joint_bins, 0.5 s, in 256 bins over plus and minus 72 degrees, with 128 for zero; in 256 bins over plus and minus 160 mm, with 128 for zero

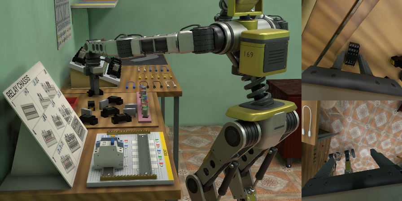R joints 82 56 -60 114 -84 114 -121, 384 -243 204, 0 0 -100, 0 -100 0, 110. L joints 80 40 -84 42 -95 85 -94, 574 410 33, 0 0 -100, -100 10 0, 41. Torso joints 355. Base. Camera -1078 1248 515, 79 -55 -28, -58 -82 -1

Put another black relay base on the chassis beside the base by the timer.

128 128 128 128 128 128 128 255 129 128 128 129 128 129 128 2 128 128 128 128
